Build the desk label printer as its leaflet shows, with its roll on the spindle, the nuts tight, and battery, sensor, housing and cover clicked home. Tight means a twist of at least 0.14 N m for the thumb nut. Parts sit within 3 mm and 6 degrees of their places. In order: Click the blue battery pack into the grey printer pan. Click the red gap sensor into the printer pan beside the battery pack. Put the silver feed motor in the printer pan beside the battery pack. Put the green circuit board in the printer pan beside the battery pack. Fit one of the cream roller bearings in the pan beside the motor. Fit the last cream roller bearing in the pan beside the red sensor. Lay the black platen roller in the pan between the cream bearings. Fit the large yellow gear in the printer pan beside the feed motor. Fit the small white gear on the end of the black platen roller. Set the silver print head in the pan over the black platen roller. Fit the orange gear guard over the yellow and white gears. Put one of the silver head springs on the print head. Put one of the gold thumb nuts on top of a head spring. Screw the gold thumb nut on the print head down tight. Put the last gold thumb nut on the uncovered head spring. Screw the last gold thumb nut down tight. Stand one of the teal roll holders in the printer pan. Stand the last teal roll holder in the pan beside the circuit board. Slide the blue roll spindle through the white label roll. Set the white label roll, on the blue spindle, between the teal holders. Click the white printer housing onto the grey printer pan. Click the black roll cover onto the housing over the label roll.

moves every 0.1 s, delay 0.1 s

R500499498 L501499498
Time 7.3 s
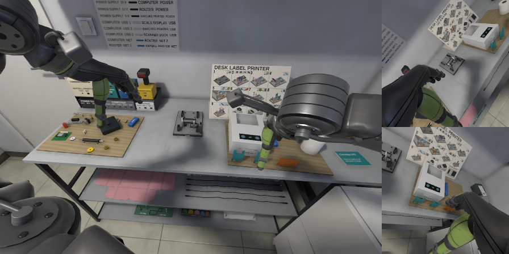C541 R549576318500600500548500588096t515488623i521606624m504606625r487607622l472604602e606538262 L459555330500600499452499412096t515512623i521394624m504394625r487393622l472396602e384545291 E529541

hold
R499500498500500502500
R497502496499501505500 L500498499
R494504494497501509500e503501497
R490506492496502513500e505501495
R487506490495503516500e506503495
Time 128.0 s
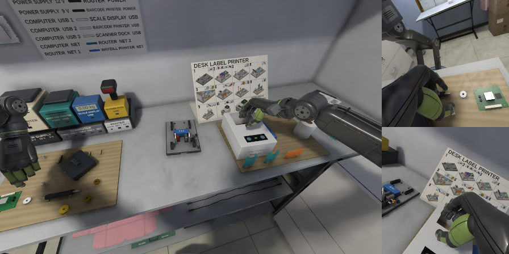C544 R554600368468593517468472591030t515524624i521569626m504569625r488570622l472572609e622569275 L365616311478596483447502585017t515476624i515431625m506457574r490460566l478461560e378552273 E500544

L461517479498514504500
L468517484499512504500
L478515488500509503500
L487511492500506502500
L494507496
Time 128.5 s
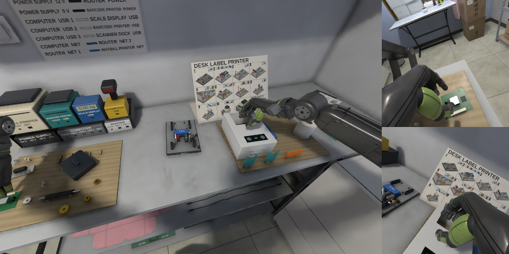C544 R555600368468593517468472591030t515524624i521569626m504569625r488570622l472572609e623569275 L347625302470594487466502594017t515476624i515431625m506457574r490460566l478461560e375555268 E500544

L499503499500501501500
hold
L501498499
hold
hold
hold
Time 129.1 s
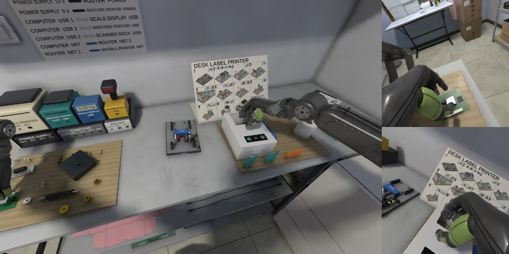C544 R554600368468593517468472591030t515524624i521569626m504569625r488570622l472572609e622569275 L346627301468594487467502594017t515476624i515431625m506457574r490460566l478461560e375555268 E500544

L502499500
hold
L502498499
hold
hold
L501503499t500499500i500501500
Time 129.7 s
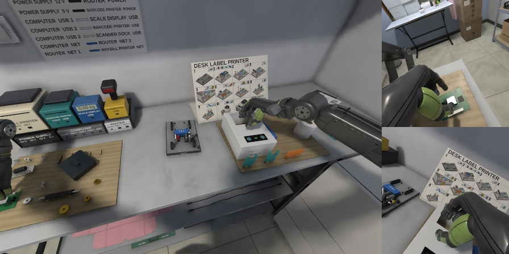C544 R555600368468593517468472591030t515524624i521569626m504569625r488570622l472572609e622569275 L346627302468594487467502594017t515476624i515431625m506457574r490460566l478461560e375555268 E500544

L501508500501501500500t500496499i500504499l501500499
L500512500t500501500i501500500
L500513500t500494499i501507499m500500499r500500499e504501507
L501510500t501488497i502512497m500500497r500500497l500500497e504500506
L501505499t502482496i502517495e502501503
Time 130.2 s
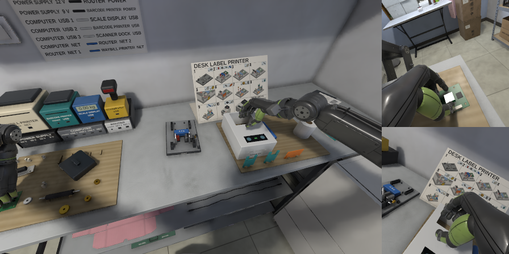C544 R555600368468593517468472591030t515524624i521569626m504569625r488570622l472572609e622569275 L346632302468594488468501595014t515474624i516433625m506457574r490460566l479461559e376557269 E500544

L501502498t500505501i499494501m500500501r500500501l500500501e500503501
Lt499507502i498491502l500500502
Lt499508502i498490502
Li499496501l500500501
Lt499502500i500504500
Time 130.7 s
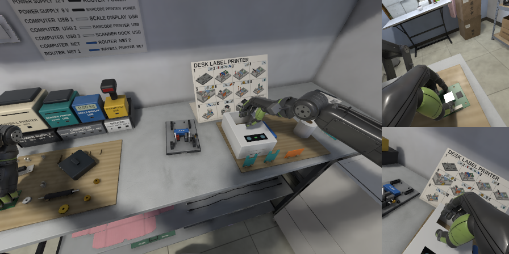C544 R555599368468593517468472591030t515524624i521569626m504569625r488570622l472572609e622569275 L346633302468594488468501595015t516474624i515431625m506457574r490460566l479461559e376557270 E500544

L501500500t499500500
Li500506500
Li500505500
Lt499501500i500505500
Li501506500
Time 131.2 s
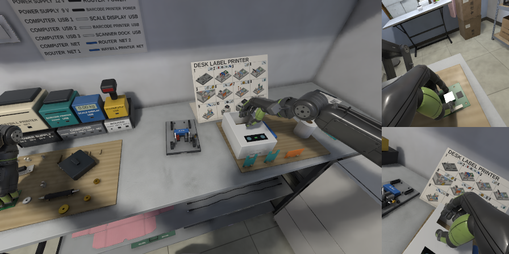C544 R554600368468593517468472591030t515524624i521569626m504569625r488570622l472572609e622569275 L346633302468594488468501595011t516473624i515437626m506457574r490460566l479461560e376557270 E500544

Li501506500
Li501506500
L500499499500500501500t500496499i501504498
Lt500488498i501510496m500500498r500500498l500500498
Lt501480495i502516493m500500497r500500497
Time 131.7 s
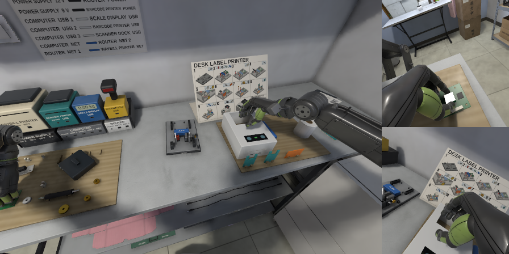C544 R554599368468593517468472591030t515524624i521569626m504569625r488570622l472572609e622569275 L346633302468594488468501595010t516475624i516443626m506457574r490460566l479461560e376557270 E500544

L501499499t501480494i503517493m500500497l501500497
Lt502480494i504519493m500500497r500500497
Lm500500497r500500497l501499497
Lm500500497
Li499520491m500500497r500500497l500500498
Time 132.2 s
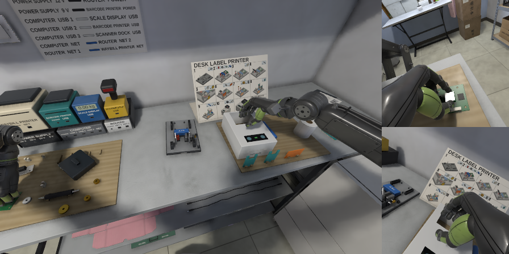C544 R555599368468593517468472591030t515524624i521569626m504569625r488570622l472572609e622569275 L346633302467594488468501595006t515471624i522442626m507457569r491460561l479460555e376557270 E500544

Lt504482495m500500497l500500498
Li497520491m500500497r499500497l500500498
L501496499
L501492500500499500500t506482494i493520490m500499498r500499498l500499498
L504489501500497500500t508482494i490520490m500499498
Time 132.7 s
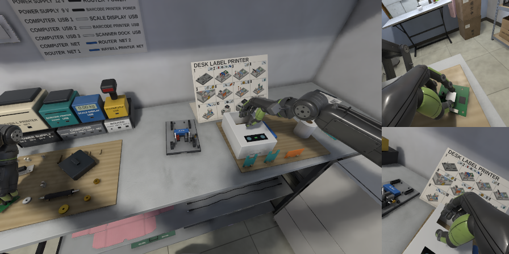C544 R555599368468593517468472591030t515524624i521569626m504569625r488570622l472572609e622569275 L346632302468594488468501595003t513470624i530446625m507457565r490460558l479460553e376556270 E500544

L507486504500494500500t511482494
L512485507500490500500i500519492m500499499r499499499l500499499
L516486510500486500500t504480494i501517493
L519488511500484500500
L522491513500482500500t499480494i501518492r500498499
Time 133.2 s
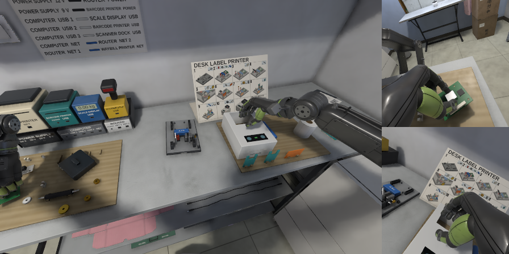C544 R555599368468593517468472591030t515524624i521569626m504569625r488570622l472572609e622569275 L352626306470594483451501587008t522472624i516443625m507455563r490458556l478458551e377555272 E500544

L524492514500482500500t498481494i503517493
L526493514500482500500
L528493514500482499500
L529494515500482499500
L530495517501482500500t497481495i503518493e507500511
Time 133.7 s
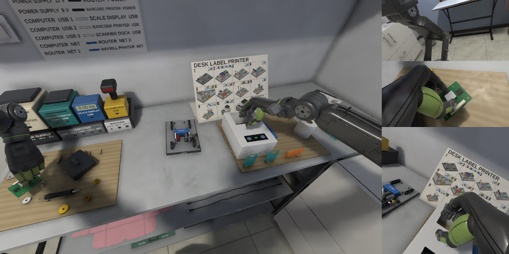C544 R554599368468593517468472591030t515524624i521569626m504569625r488570622l472572609e622569275 L366622314478594473424501565007t522471624i516443626m507455563r490457555l478458551e381557279 E500544

L531495518501482500500e507498510
L533495519500482500500
L533496519500482500500
L533496521500482500500
L533496522501482500500
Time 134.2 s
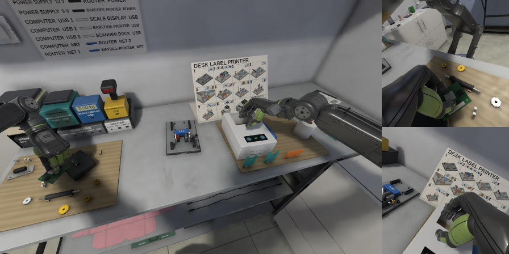C544 R554600368468593517468472591030t515524624i521569626m504569625r488570622l472572609e622569275 L384621324488594467407500536008t519471625i516442626m507455563r490457555l478458551e385557283 E500544

L534497523501482500500
L534498523500482499500t499481494i504519492
L534498524500481499500e508499510
L535497525501481500500
L535497525501482500500
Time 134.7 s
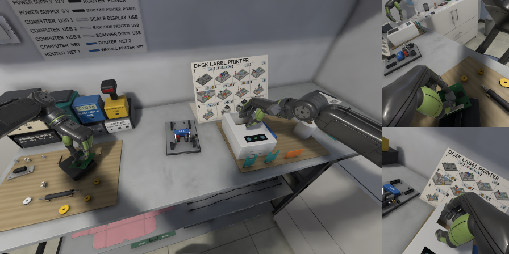C544 R554600368468593517468472591030t515524624i521569626m504569625r488570622l472572609e622569275 L403620338500594465400500501008t517471625i520442626m507455563r490457555l478458551e388558288 E500544

L536498525501482500500
L536499525501482500500
L536498524501482500500t504482494i499520491
L536499523500482500500
L536499523501482500500t505481494e507496508
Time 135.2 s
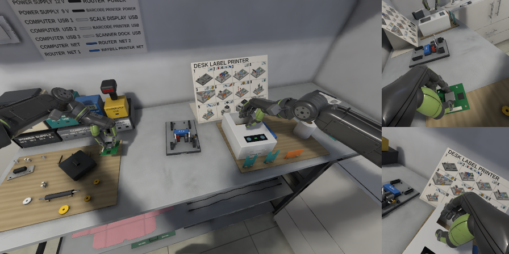C544 R554600368468593517468472591030t515524624i521569626m504569625r488570622l472572609e622569275 L423620352511594467405500468008t515471624i519443626m507455563r490457555l478458551e391559291 E500544

L536499523501481500500i501518492
L536498523501481500500
L535499522501482500500
L535499522501482500500
L534499521501482500500
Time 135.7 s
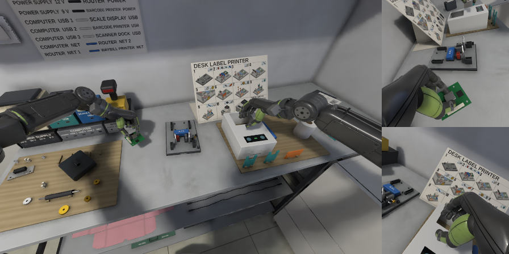C544 R554600368468593517468472591030t515524624i521569626m504569625r488570622l472572609e622569275 L442620364521594472420500440008t518472625i516443625m507455563r490457555l478458551e395557295 E500544

L533499520501482500500e513492511
L532499520501482500500e516489512
L531498519501481500500
L531498518500481500500
L529499517500482500500
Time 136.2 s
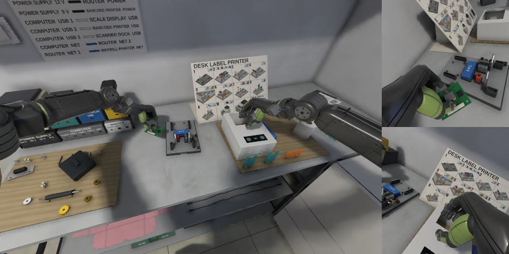C544 R554600368468593517468472591030t515524624i521569626m504569625r488570622l472572609e622569275 L460621376529594481446500416008t519472625i516443625m507455563r490457555l478458551e403553300 E500544

L528498517501482500500t500480493i503517493
L527498516501482501500
L526498515500481501500e537480514
L524498514500481500500e538483512
L522499512500482499500e540484510
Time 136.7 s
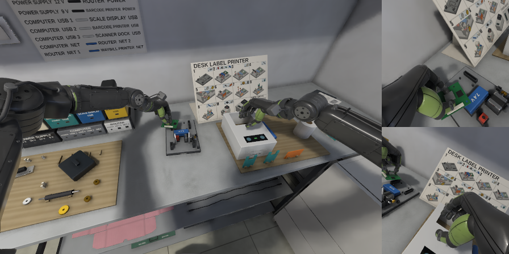C544 R554600368468593517468472591030t515524624i521569626m504569625r488570622l472572609e622569275 L477620387533594493481500402008t518471624i516442625m507455563r490457555l478458551e418543307 E500544

L520499511500482500500e542484507
L517502509500484500500e540491506
L514506507501487500500e531501505
L508510504500490500500e520508504
L504512502500494499500t499481494i503519493e510512503
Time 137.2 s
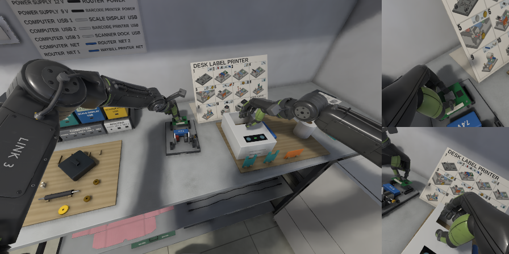C544 R554600368468593517468472591030t515524624i521569626m504569625r488570622l472572609e622569275 L486622393533594502507500400008t518471624i516442625m507455563r490457555l478458551e438537311 E500544

L501511500e502514503
L500508499500499500500e500512502
L499504499e500508501
hold
hold
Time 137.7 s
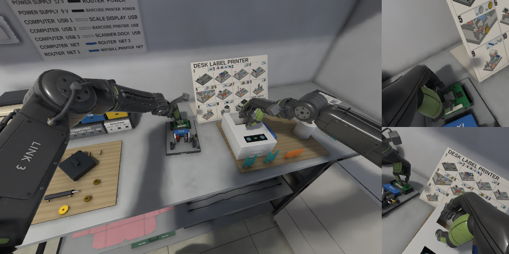C544 R554600367468593517468472591030t515524624i521569626m504569625r488570622l472572609e622569275 L488628394534594504513500401007t516471624i516442626m507455563r490457555l478458551e440542312 E500544

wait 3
L498499497
L497499497
L497499498
hold
hold
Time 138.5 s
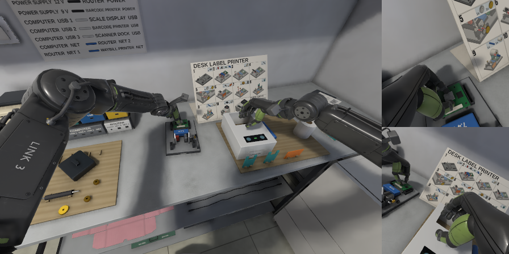C544 R554600368468593517468472591030t515524624i521569626m504569625r488570622l472572609e622569275 L487628394534594504513500401007t516471624i516442626m507455563r490457555l478458551e440542312 E500544

hold
L499500498502500500500
L499501497504501501500e501500500
L499501496504501501500
L498503496503501500500
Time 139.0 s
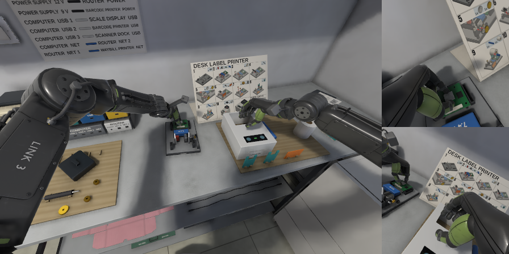C544 R554600368468593517468472591030t515524624i521569626m504569625r488570622l472572609e622569275 L487628394533594507512503401007t516471624i516442626m507455563r490457555l478458551e440541312 E500544

L499503497502501500500
L499504498501500500500e496509501
L499504498e494512502
L498505498e494510500
L499503499e497508500
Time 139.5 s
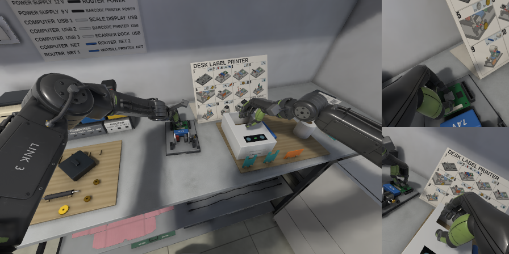C544 R554600368468593517468472591030t515524624i521569626m504569625r488570622l472572609e622569275 L487631393533594509511506401007t516471624i516442626m507455563r490457555l478458551e438544312 E500544

L499503498e498508501
L499499498e502501501
Le503498500
hold
hold
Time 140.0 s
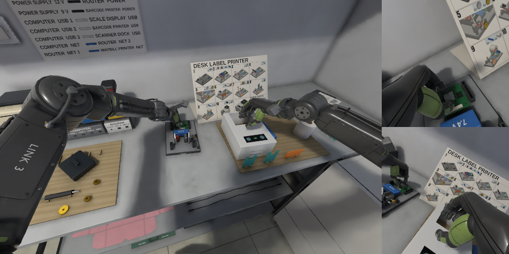C544 R554600368468593517468472591030t515524624i521569626m504569625r488570622l472572609e622569275 L487631393533594509511506401007t516471624i516442626m507455563r490457555l478458551e437545312 E500544

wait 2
Lt501490497i502511496
Lt500499500i500501500
Lt500502500i500498500
Lt500504500i500496500
Lt499506500i499491499m500500502r500501502l500501501
Lt499507500i499491499m500502504r500502504l500502504
Li499495500m500501508r500504505l501502506
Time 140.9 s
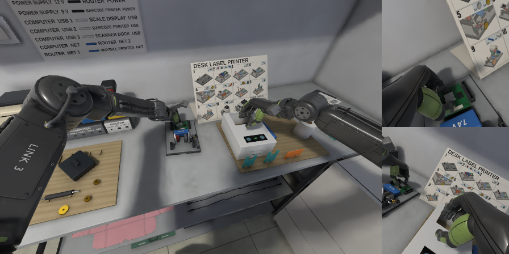C544 R554600368468593517468472591030t515524624i521569626m504569625r488570622l472572609e622569275 L487631393533594509511506401014t516474624i515435626m507455564r490457556l478459551e437545312 E500544

Lt498507501i500499500m500501504r500502506l500500504
L499498497i500501500m500500502l501500502
L498495497t497507502m500500502l500500502
L495491495500500501500i500501500m500499503r500500502e493497499
L489485491500499502500t498506501m499499503r500500502l500500502e482493496
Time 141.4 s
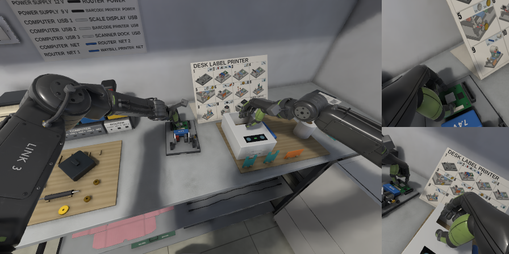C544 R554600367468593517468472591030t515524624i521569626m504569625r488570622l472572609e622569274 L486630393533594509511506401017t516476624i515432625m507457569r490460563l478460556e437544312 E500544

L480482485499498503500t499506500i500497500m499500502r500500502e471491493
L470482480499497505500t501498499m500500502r500500502e462491489
L463485475498497506500t501496499l501500501e455498486
L459488472498496506500m500500502e452503482
L456493470498497506500l500501501e452509479
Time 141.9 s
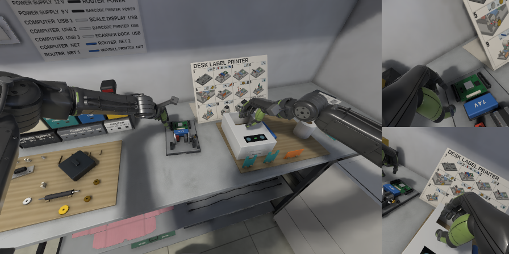C544 R554600368468593517468472591030t515524624i521569626m504569625r488570622l472572609e622569275 L472621383524597509516505401022t514479624i515429625m506456573r490460566l479460559e419540307 E500544

L455494470498497506500e455508476
L454495470498497506500e462501475
L455496470498497505500
L455498470497497505500e466503471
L455498470497498505500l501500500
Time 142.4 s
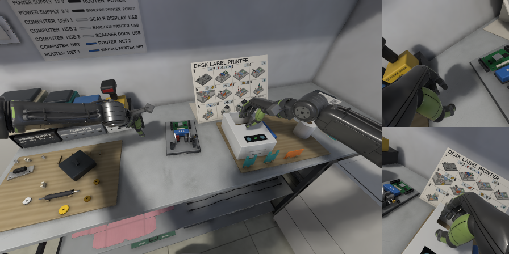C544 R554600368468593517468472591030t515524624i521569626m504569625r488570622l472572609e622569275 L450619369514599507521504402021t515478624i515429625m506456575r490460566l478461560e395541294 E500544

L454499470498498505500
L455499470498497505500
L455500469497497505500e474511463
L455499470498498505500e475511459
L455500470498498504500
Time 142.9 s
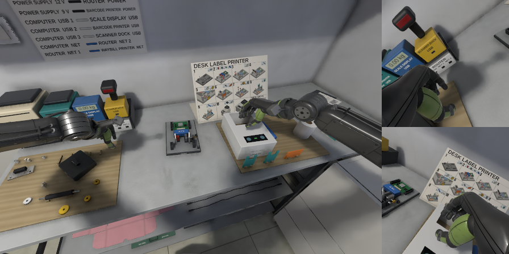C544 R554600368468593517468472591030t515524624i521569626m504569625r488570622l472572609e622569275 L422619351504600504525502403021t515478624i515429625m506456575r490460566l479461560e378545274 E500544

L456500470498497504500
L456502470497497505500
L456502470497497505500
L456502470497497505500
L456502470498497506500
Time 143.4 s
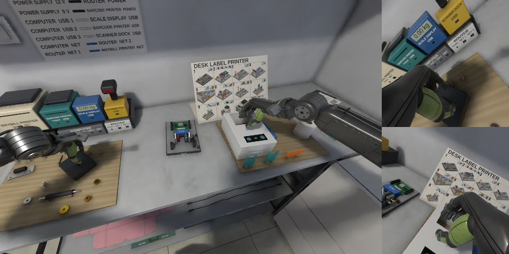C544 R554600368468593517468472591030t515524624i521569626m504569625r488570622l472572609e622569275 L397620335495600499530501405021t515478624i515429625m506456575r490460566l479461560e369551250 E500544

L457504470497497506500
L458506471496497506500
L462507474497497506500
L470508479498497506500
L479509485498498504500
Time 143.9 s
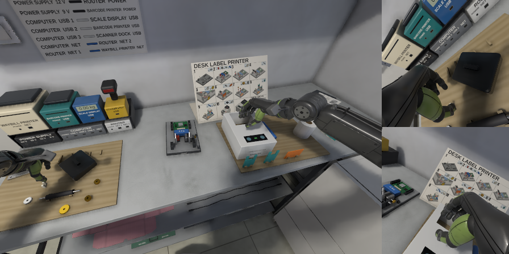C544 R555600368468593517468472591030t515524624i521569626m504569625r488570622l472572609e622569276 L375623320485599494535500406021t515478624i515429625m506456575r490460566l479461560e368558230 E500544

L488507491498499502500
L494504495499499502500
hold
hold
hold
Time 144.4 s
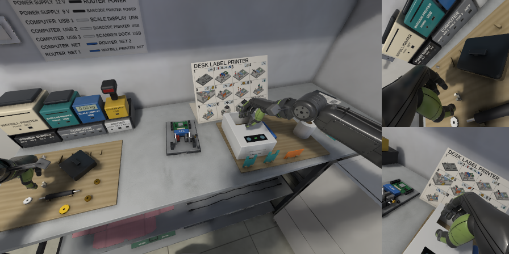C544 R554600368468593517468472591030t515524624i521569626m504569625r488570622l472572609e622569276 L369626317481598492537499407021t515478624i515429625m506456575r490460566l479461560e368559226 E500544

hold
hold
L502498500
L503498500
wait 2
L500503499
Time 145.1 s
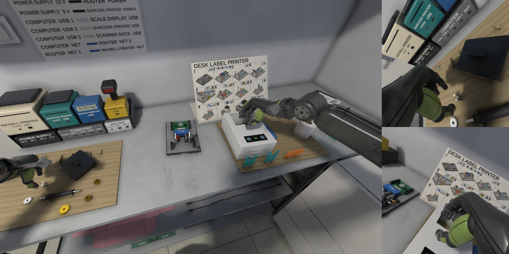C544 R554600368468593517468472591030t515524624i521569626m504569625r488570622l472572609e622569276 L370626317481598492537499407021t515478624i515429625m506456575r490460566l479461560e368558227 E500544

L500508499500499500500
L500513499
L500514500501499500500
L500511499
L501506499
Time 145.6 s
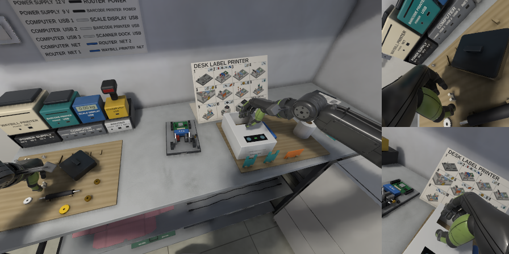C544 R555600368468593517468472591030t515524624i521569626m504569625r488570622l472572609e622569276 L370632317482598492539499408021t515478624i515429625m506456575r490460566l479461560e368558229 E500544

L501502499
hold
L501499499
Lt500496500i500505500
hold
Lt500496500i500505500
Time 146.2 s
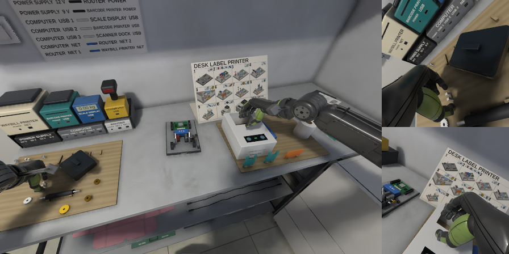C544 R555600368468593517468472591030t515524624i521569626m504569625r488570622l472572609e622569276 L370634317481598492539500408018t515477624i515431626m506456575r490460566l479461560e367558230 E500544

Lt500496500i500506500
Li500505500
Lt500496500i500506500
Lt500496500i500506500
Lt500496500i501506500
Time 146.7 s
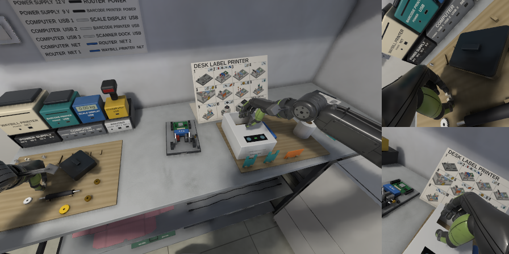C544 R554600368468593517468472591030t515524624i521569626m504569625r488570622l472572609e622569276 L370634317481598492539500408009t515471624i515439626m506456575r490460566l479461560e367558230 E500544

Lt501500500i500502499
Lt501495499i501506498m500500499r500500499l500500499
Lt501490497i502510496m500500497r500500497l500500497
Lt501486496i502512496
Lm500500497r500500497l501500497
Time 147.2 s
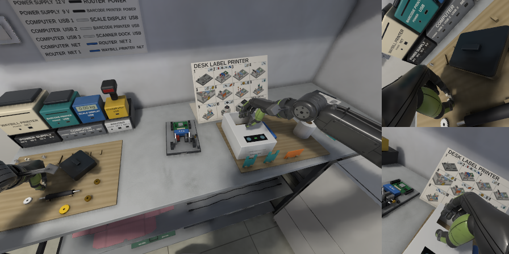C544 R554600368468593517468472591030t515524624i521569626m504569625r488570622l472572609e622569276 L370634317482598492539500408006t515470624i516442625m506456573r490460564l479461558e367558230 E500544

Li502513496m500500497r500500497l501499497
Lm500500497r500500497
Lm500500497r500500497l500500498
Lm500500497r500500497l500500498
hold
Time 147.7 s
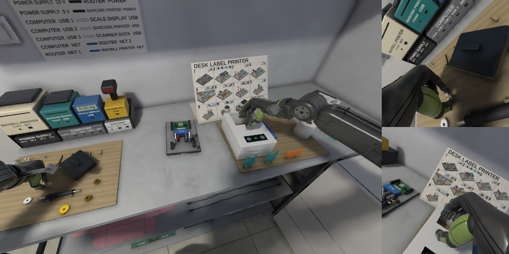C544 R554600368468593517468472591030t515524624i521569626m504569625r488570622l472572609e622569276 L370634317481598492539500408006t515470624i516442626m506456569r490460560l479460554e367558230 E500544

L501495500m500500497r500499498l500499498
L503490500
L509484501500500501500m500500497r500499499
L516480504500501501500
L526476508500502502500m500499498r499499499l500499499
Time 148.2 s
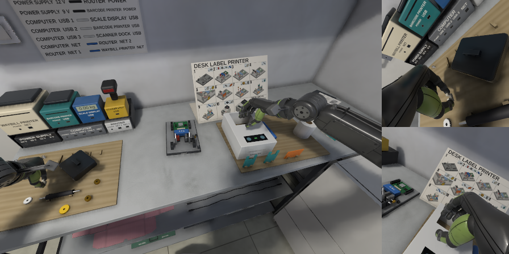C544 R555600368468593517468472591030t515524624i521569626m504569625r488570622l472572609e622569276 L372629318481598492538500408006t515470624i516442626m506456565r490459558l479459552e368558229 E500544

L535476511501503503500
L543479513501503503500
L548483515500503503500m500500499r500499499
L550488516500503503500
L551491516501503502500
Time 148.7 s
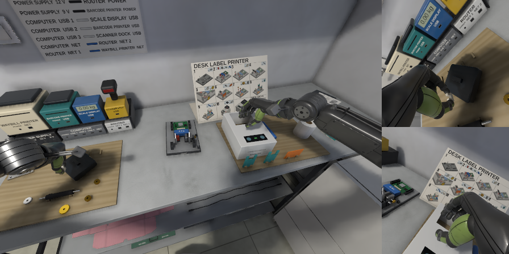C544 R554600368468593517468472591030t515524624i521569626m504569625r488570622l472572609e622569276 L394618325475597494533503406006t515470624i516442626m506455563r490458556l478458551e368554243 E500544

L551493516501503502500
L551494516500502502500e520488557
L552495516500502502500e527489558
L552497516501503502500e529492553
L551498516501503502500e534497550
